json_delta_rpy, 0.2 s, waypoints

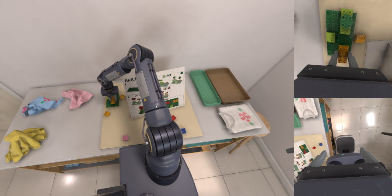R 375 32 485, 0 0 -100, 0 -100 0, 110. L -197 628 71, 0 0 -100, 100 -2 0, 31. Base. Head 82 55. Camera -19 74 833, 8 57 -82, 99 -14 0

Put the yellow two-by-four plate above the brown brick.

{"right": {"position": {"x": 0.0, "y": 0.1, "z": -0.2}, "rotation": {"roll": -0.1, "pitch": 0.0, "yaw": 0.0}}, "left": {"position": {"x": -0.8, "y": 0.0, "z": -4.8}, "rotation": {"roll": 0.1, "pitch": 0.0, "yaw": 0.0}, "grip": 0.42}, "base": {"forward": 0.0, "left": -0.1, "turn_left": 0.0}}
